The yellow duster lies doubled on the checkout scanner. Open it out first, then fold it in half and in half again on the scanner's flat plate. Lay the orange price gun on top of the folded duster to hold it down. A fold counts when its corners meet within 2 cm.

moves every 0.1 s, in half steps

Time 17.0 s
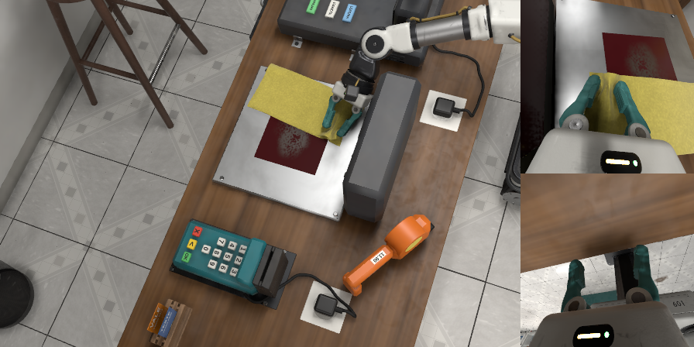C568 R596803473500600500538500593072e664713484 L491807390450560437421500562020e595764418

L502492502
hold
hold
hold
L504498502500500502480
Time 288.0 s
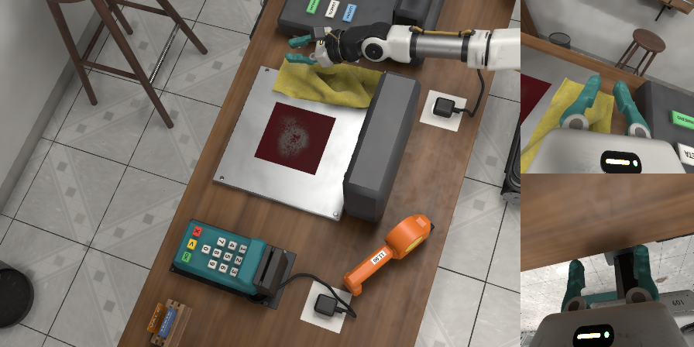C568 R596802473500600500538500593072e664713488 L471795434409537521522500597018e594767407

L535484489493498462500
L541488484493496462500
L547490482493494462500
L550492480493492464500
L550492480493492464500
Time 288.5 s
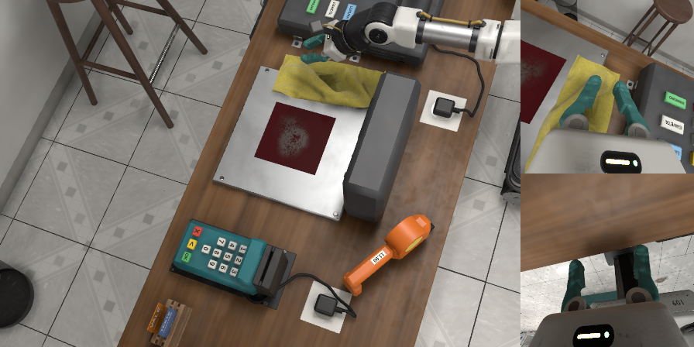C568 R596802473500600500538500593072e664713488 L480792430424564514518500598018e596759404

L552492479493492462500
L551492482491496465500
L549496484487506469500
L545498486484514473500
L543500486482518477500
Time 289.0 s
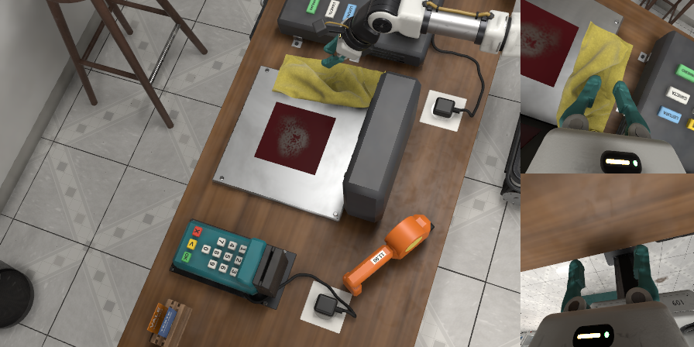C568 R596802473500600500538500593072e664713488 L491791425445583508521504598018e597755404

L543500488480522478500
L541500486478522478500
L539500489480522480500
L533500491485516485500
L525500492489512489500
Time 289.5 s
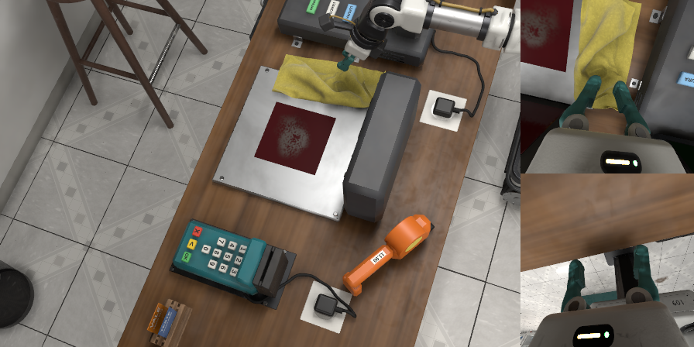C568 R596802473500600500538500593072e664713488 L500791422460592502539515591018e597753404

hold
hold
hold
L508508503500508496505
L515520507501518494500
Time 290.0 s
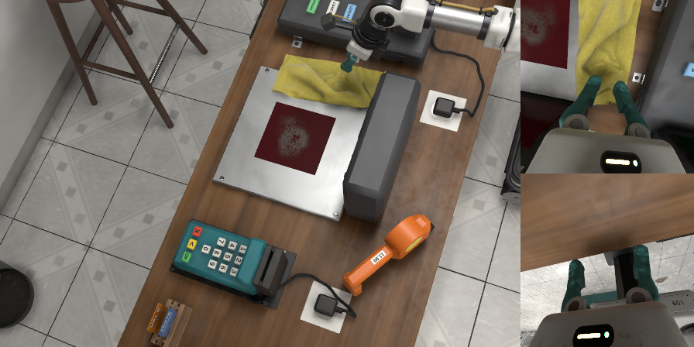C568 R596802473500600500538500593072e664713488 L502792422464593502544516588018e597753404

L519530508503528492500
L519534510505534490500
L519536508505534488504
L519538510505532488497
L517534507505526492500
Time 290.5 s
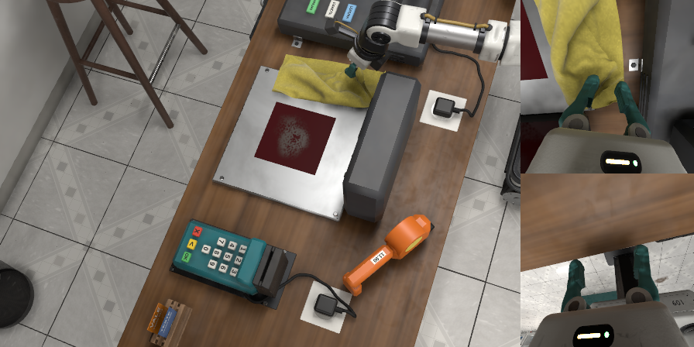C568 R596802473500600500538500593072e664713488 L505802424475596514568508573023e596758402

L514530505503520494500
L512526501502514496500
L508518503502510498500
L506510501
hold
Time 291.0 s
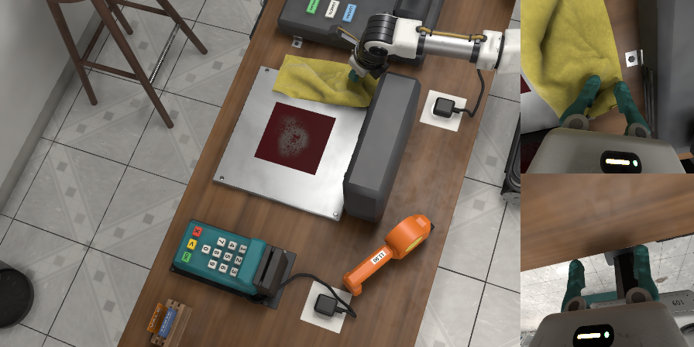C568 R596802473500600500538500593072e664713488 L507808425480596519576503565020e595762402

L504498502500500500500
hold
hold
L508500497496502498504
L510504495494506499500
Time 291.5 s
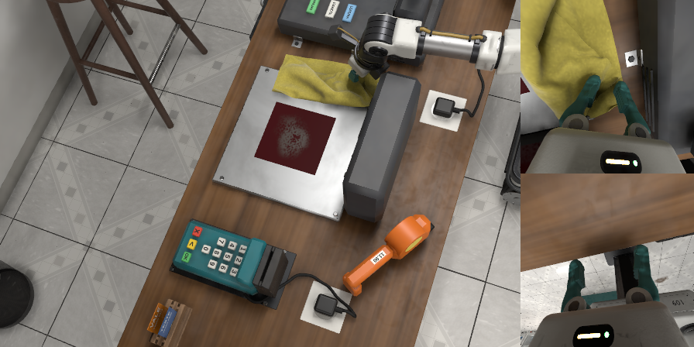C568 R596802473500600500538500593072e664713488 L507808425480596518576504564020e595762402

L510506495494506499500
L508508497
L506508499498500498500
L504508500
L502508502
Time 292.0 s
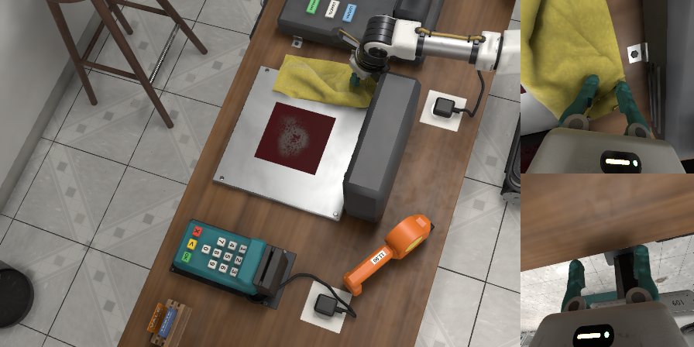C568 R596802473500600500538500593072e664713488 L508811424482597515578504562024e595762402

L504508502
hold
hold
hold
L502494502
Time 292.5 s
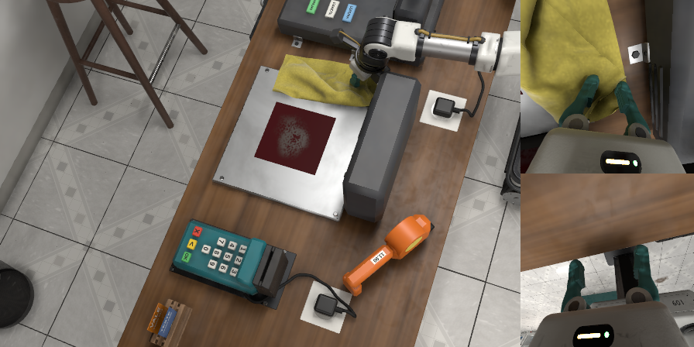C568 R596802473500600500538500593072e664713488 L508812424482597516578504562024e595763402

L504488502
L504482502
L506480503
L507484511500498500500
L506490518
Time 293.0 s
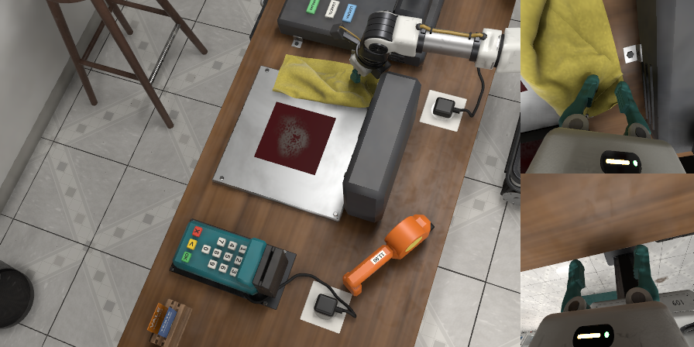C568 R596802473500600500538500593072e664713488 L509809425482597515578504563024e595761402

L506494522502496498500
L506496518502496498500
L505496512
hold
hold
hold
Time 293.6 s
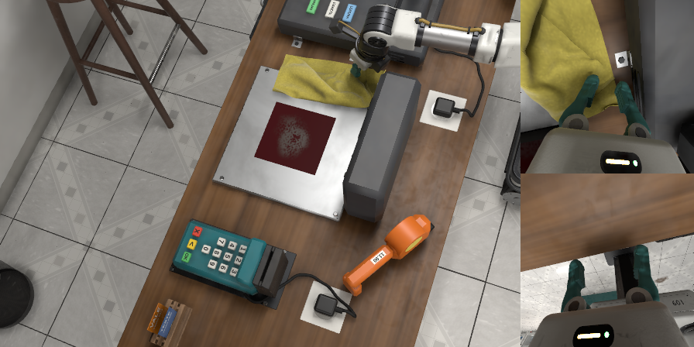C568 R596802473500600500538500593072e664713488 L509808428483597516577503564024e595762405

L505500492496504500506
L507500483492508501500
L507502483492510501500
L507506487494508499500
L505510494496504498500
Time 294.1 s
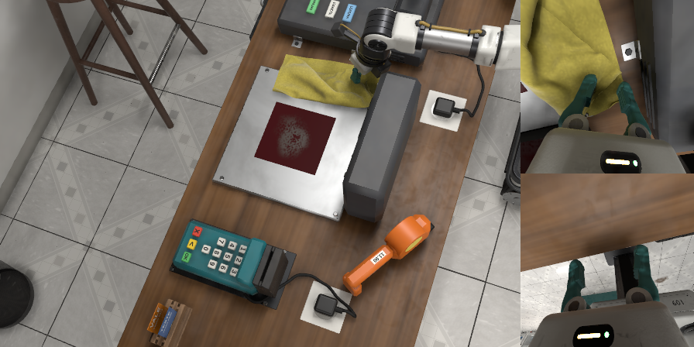C568 R596802473500600500538500593072e664713488 L509810425485598512580505559030e595762404

L504508500
L504506502
L504506500
L504504500
hold
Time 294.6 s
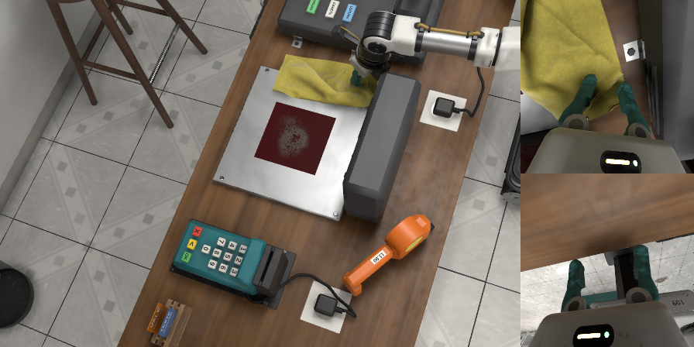C568 R596802473500600500538500593072e664713488 L509812425485598511580506559030e595762404

hold
hold
L500498502500500502490
L498498504502500504490
L496498504504500504490
L496498504506500503500
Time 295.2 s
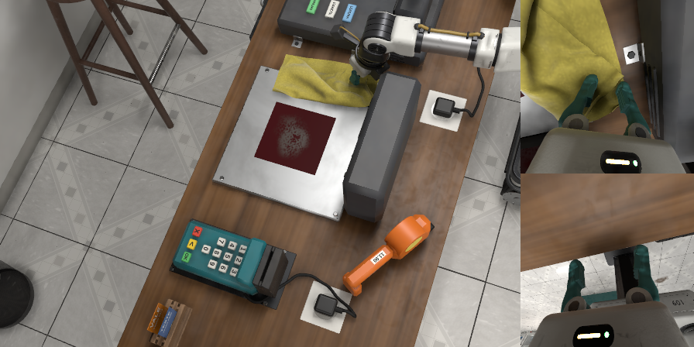C568 R596802473500600500538500593072e664713488 L508812425483598513580506559021e595763403

L494498504506500505490
L496498504504500506490
L500496502502500504490
L502498502502500500490
hold
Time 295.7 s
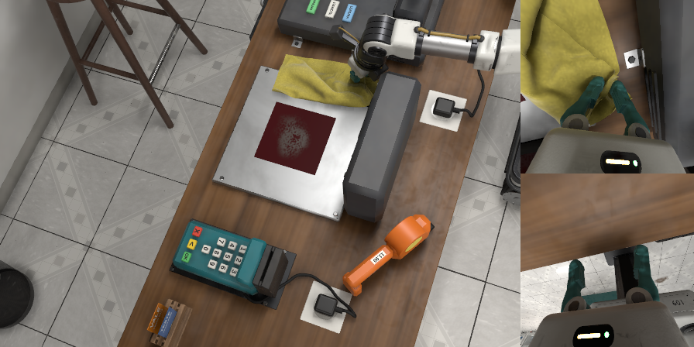C568 R596802473500600500538500593072e664713488 L507812426481597517580506560010e595763403

L504498502500500500503
L504496502
hold
hold
hold
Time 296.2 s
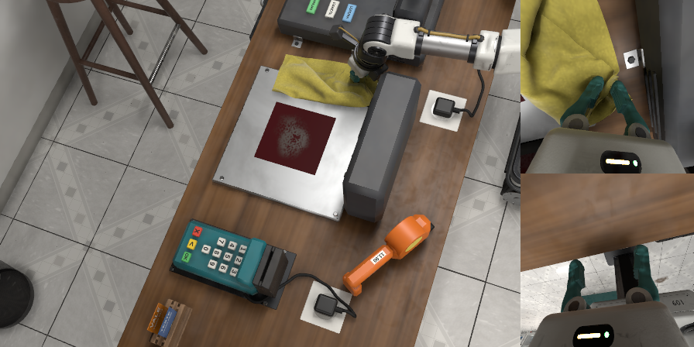C568 R596802473500600500538500593072e664713488 L507812426481597516580506560013e595763403

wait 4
L504494502
hold
L504494500
L504496500
hold
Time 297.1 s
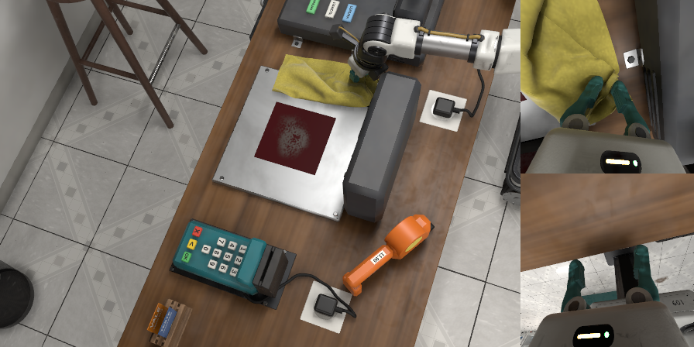C568 R596802473500600500538500593072e664713488 L507811426481597516580506560013e595763403

hold
L502496500500500500496
hold
L502496500
L502494500500500500506
L502494500
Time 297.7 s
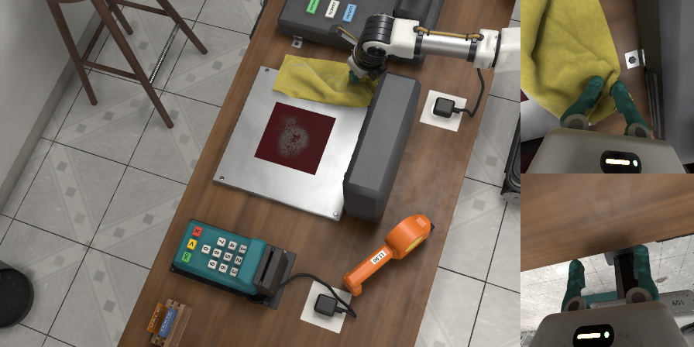C568 R596802473500600500538500593072e664713488 L507811425481597517580506560013e595764405

hold
L504496500
hold
hold
hold
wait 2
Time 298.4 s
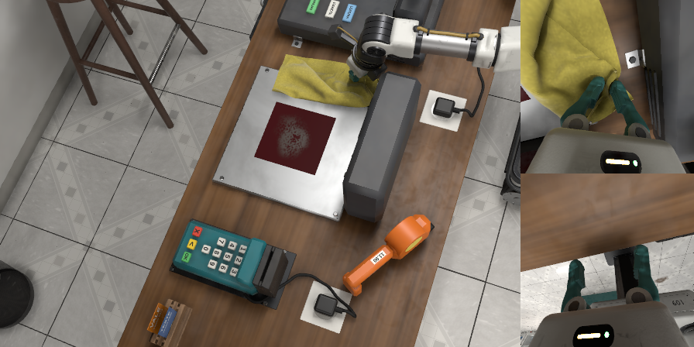C568 R596802473500600500538500593072e664713488 L507810425481597517580506560009e595764405

L504496502500500502491
L506496503
hold
L504496502
hold
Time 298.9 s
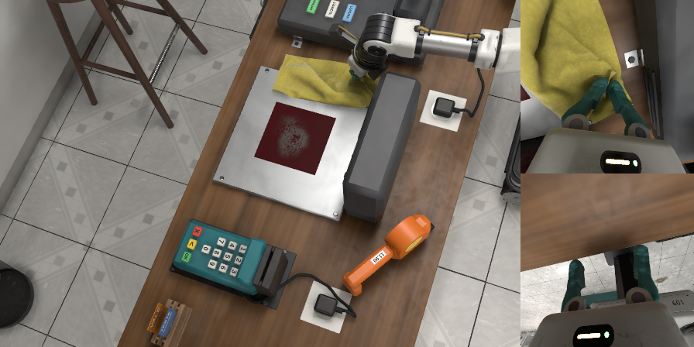C568 R596802473500600500538500593072e664713488 L507810425480597517580506560001e595763404

hold
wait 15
L506492499498502500500
L508486499
L510482497496504500500
L510482497496504500500
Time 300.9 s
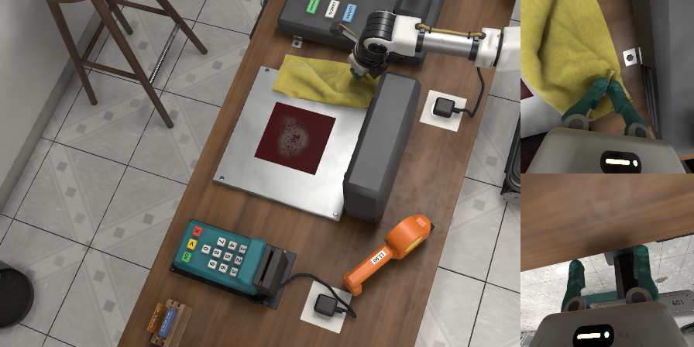C568 R596802473500600500538500593072e664713488 L507808425481597516581507558001e595762403

L508482497496504500500
L508486499
L506490499
hold
hold
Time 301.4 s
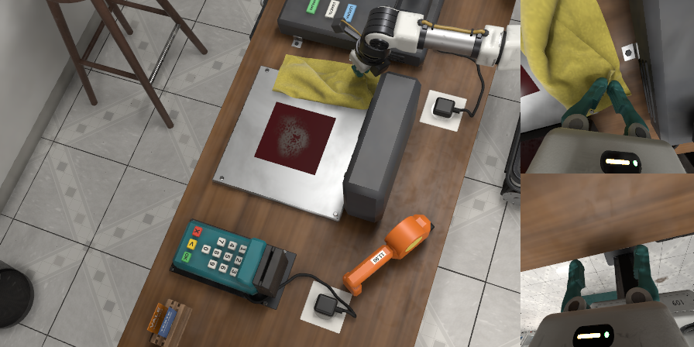C568 R596802473500600500538500593072e664713488 L508806424481597514582508557001e596760402

hold
L504498502
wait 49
L502486496494500501500
L499474490490498503500
L499464484487496507500
L498458478485496509500
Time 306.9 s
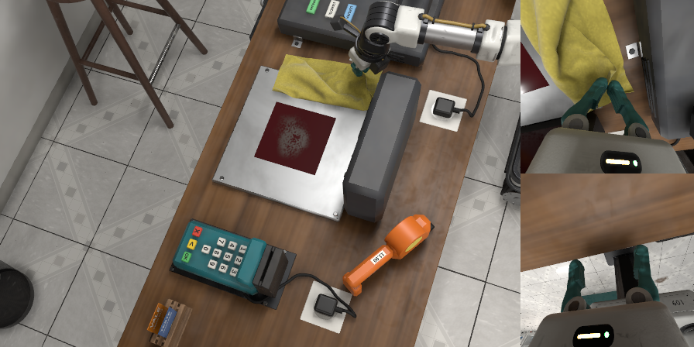C568 R596802473500600500538500593072e664713488 L507802423479597509581513557001e596758403

L496456474483494509500
L496456472481494510500
L493458470479492510500
L493462464477492510500
L493468460473492510500
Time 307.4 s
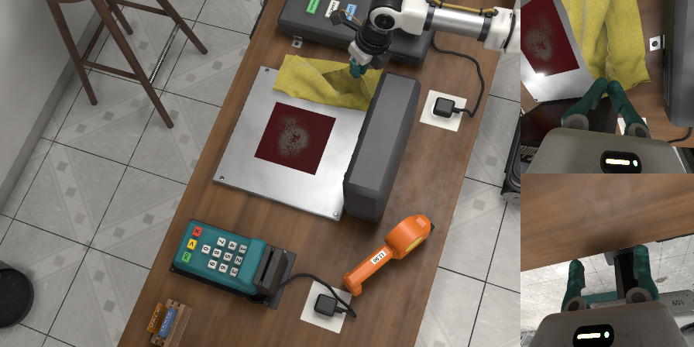C568 R596802473500600500538500593072e664713488 L505791415471595491576529558001e597753405

L492474456469492511500
L493482460471492509500
L495488466477494508500
L500494478486496505500
L503496484
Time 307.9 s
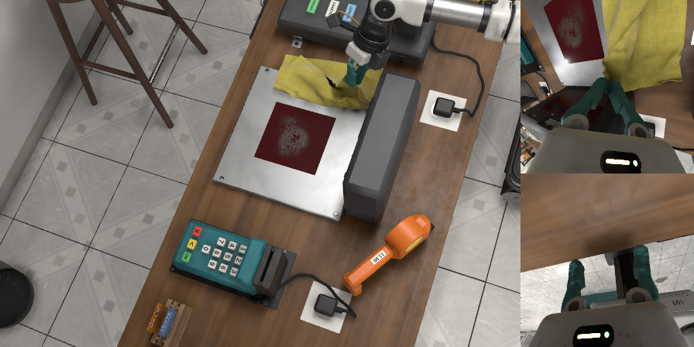C568 R595802473500600500538500593072e665713488 L502788407466589469570546554001e597752407

hold
R504498500 L505496492
hold
L505496492
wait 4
R502498498 L505496492
hold
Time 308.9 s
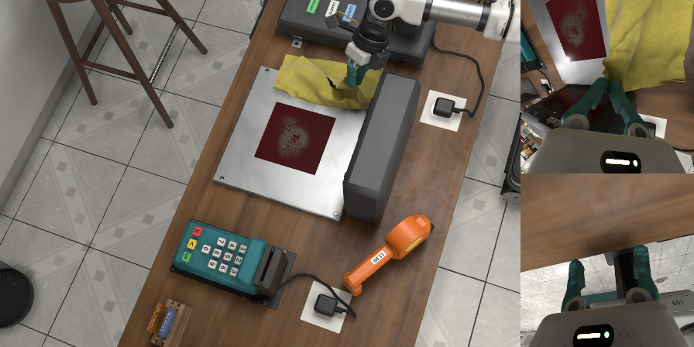C568 R595802473500600500538500593072e665713488 L502788407466588467569547554001e597752407

R504498498
hold
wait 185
L510500503510506497500
L515504517515510493500
L522512528517516487500
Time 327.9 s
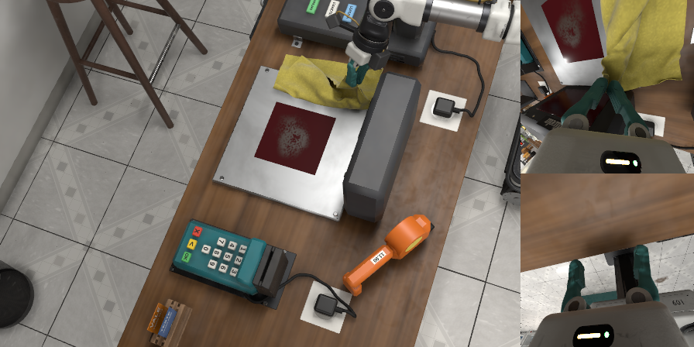C568 R595802473500600500538500593072e665713488 L503789408468590471572543554001e597752407

L525516534513522485500
R502498502 L523518532509528483500
L520518528504534482500
L520518520502536482500
L521516514500536482500
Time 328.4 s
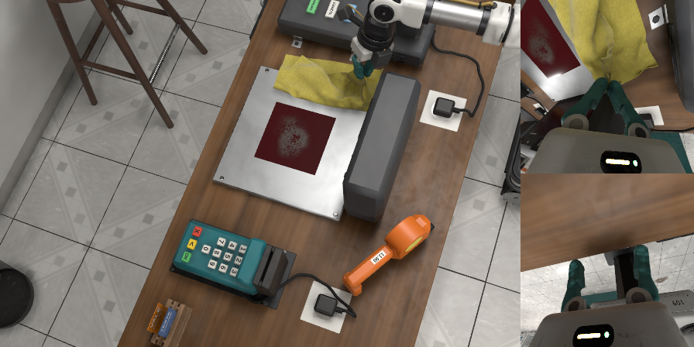C568 R595802473500600500538500593072e664713487 L508793415477596484589528536001e597754407

L523514512498534482500
L521516512499534484500
R504498502 L521516512501534484500
L521518510501534484500
L523520510503534484500
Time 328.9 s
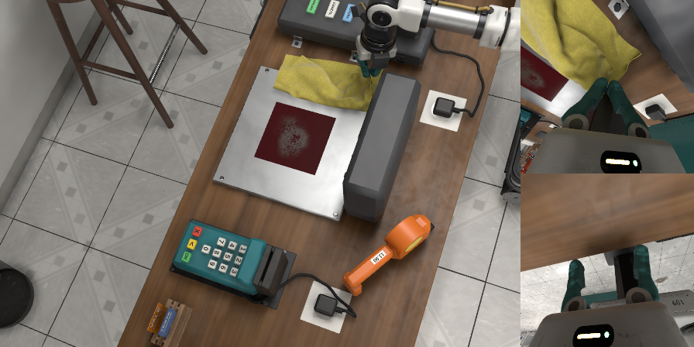C568 R596802473500600500538500593072e664713488 L513798418487598489599514507001e596756407

L523520510503532484500
L521520508505528486500
L519522508505522488500
L517524507503516490500
L515522507503510492500
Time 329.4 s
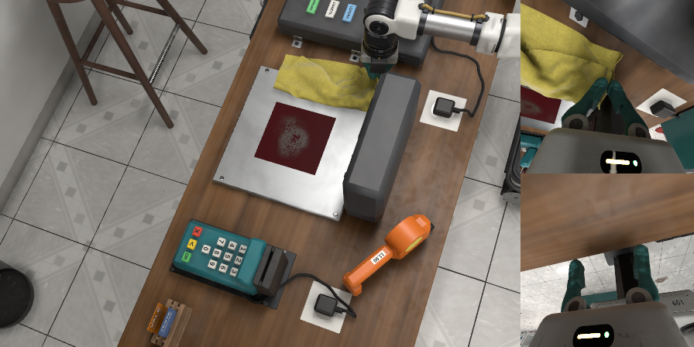C568 R596802473500600500538500593072e664713488 L517804420497600494599502485000e596759406

L513520507503504494500
L508516505504500496500
L506508503
hold
hold
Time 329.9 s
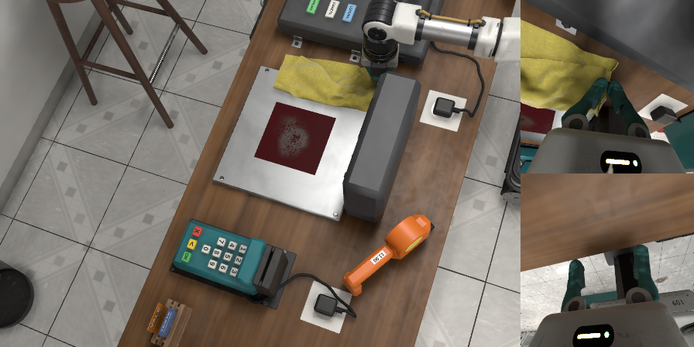C568 R596802473500600500538500593072e664713488 L518808421500600496599499483000e595761406

L508498503
L513500507500498498500
L515502509
L515502509500498496500
L513504507
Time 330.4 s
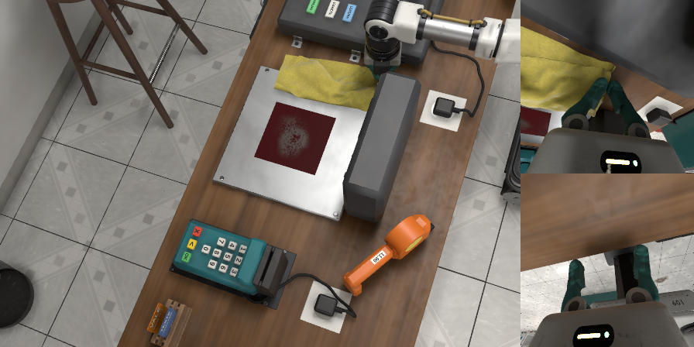C568 R596802473500600500538500593072e664713488 L520809422502600496599498484000e596760404

L510506505
L508508503502500498500
L506506501
hold
hold
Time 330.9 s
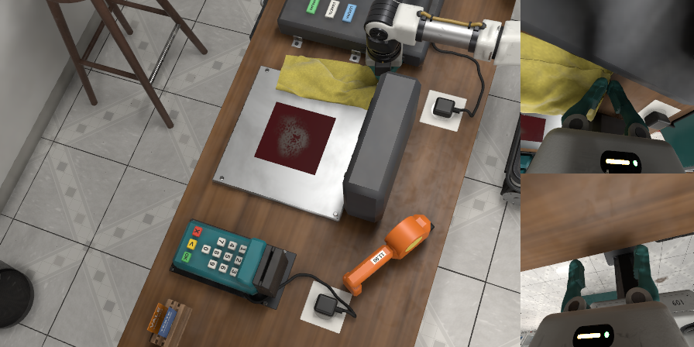C568 R596802473500600500538500593072e664713488 L521811423503600497599496484000e595760404

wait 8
L504498502500500500514
L506498501500500500509
L508498499
hold
hold
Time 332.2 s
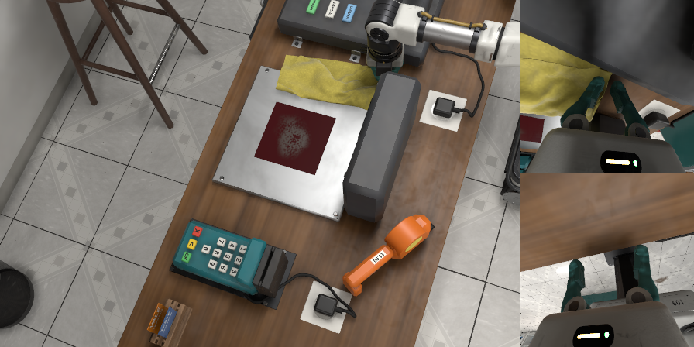C568 R596802473500600500538500593072e664713488 L521811423504600497599496484009e596760402

hold
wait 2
L504490500
L502484500500498502500
L502474500
L500468500500496502500
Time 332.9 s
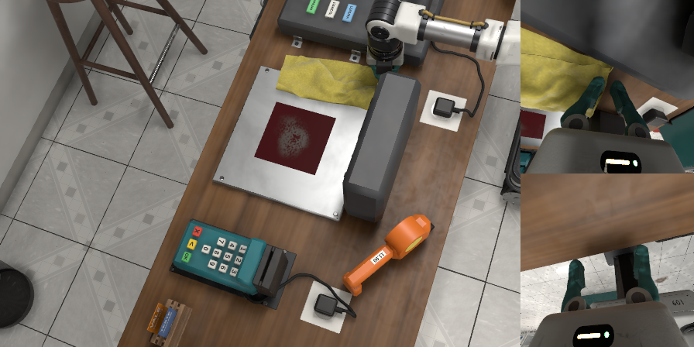C568 R596802473500600500538500593072e664713488 L521808422503600497599497485009e596759403

L496464500501490506500
L488464501501480510500
L482464502501472514500
L478466502503468516500
L478472504506466518500
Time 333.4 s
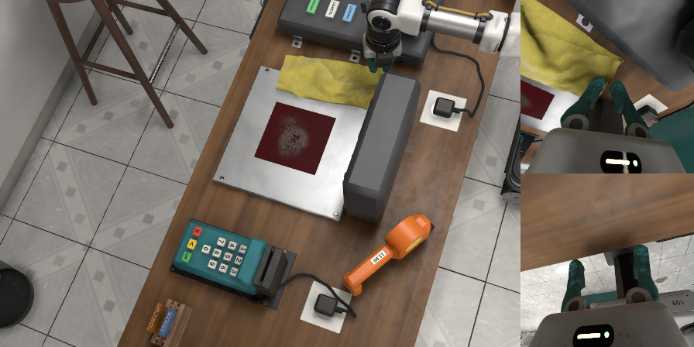C568 R596802473500600500538500593072e664713488 L517800422495600498600505503009e596756405

L478478504508464517500
L478484506509464515500
L477490508511466513500
L477492510513466513500
L476492506513466515500
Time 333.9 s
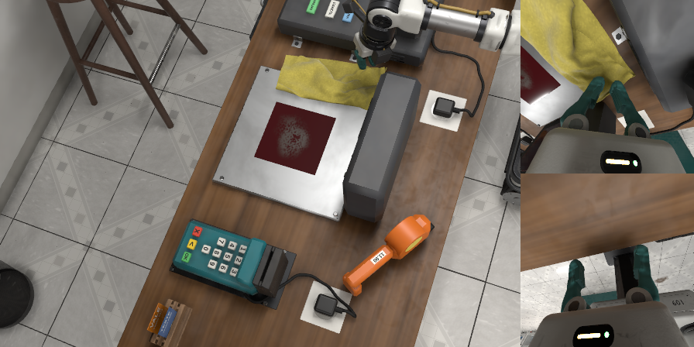C568 R596802473500600500538500593072e664713488 L510797424482598503592515535009e596756405

L478492506511466515500
L478492506511464515500
L479490508513466515500
L477490508513466515500
L477492508515466513500
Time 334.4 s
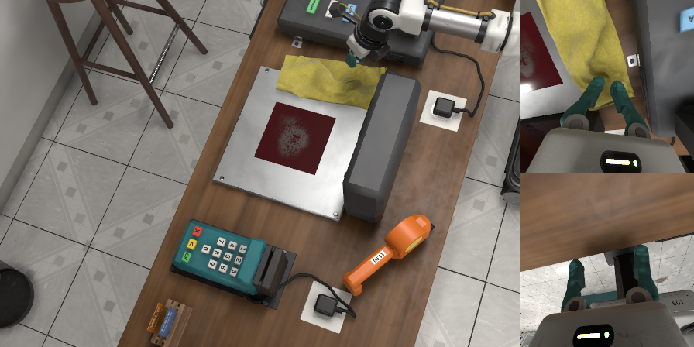C568 R596802473500600500538500593072e664713488 L504795425469595507575520563009e597755404

L477496510517466513500
L479498510519468512500
L479498510521470510500
L479498510521470510500
L479498512521470510500
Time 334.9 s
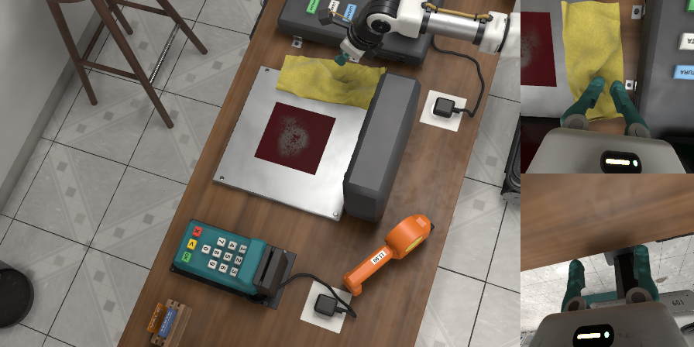C568 R596802473500600500538500593072e664713488 L497795427458590512552513584009e596757405

L479498512521470512500
L479498510521470510500
L483498508517476509500
L489498507513482507500
L497498506506490505500
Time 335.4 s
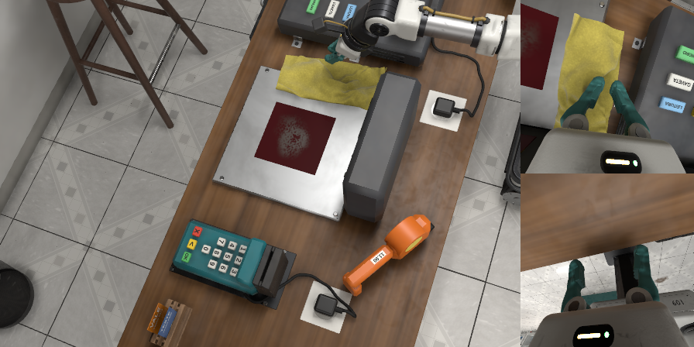C568 R596802473500600500538500593072e664713488 L492795430448584515531501595009e596758405

hold
hold
L504496500
hold
L502498502498504502500
L502498504494512504500
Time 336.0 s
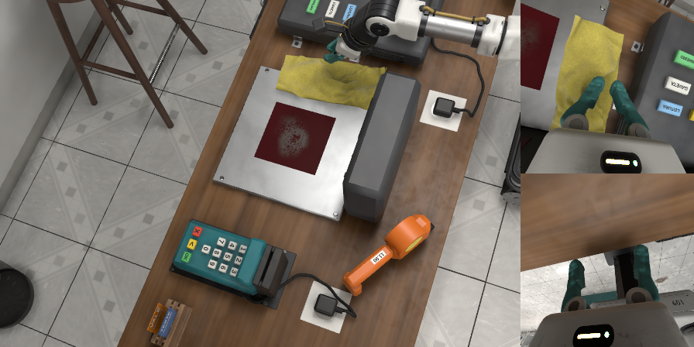C568 R596802473500600500538500593072e664713488 L491795430447583515530501595009e596758405

L501500506491520507500
L499500506487526509500
L499502508485530509500
L499502510483530511500
L499502510483530511500
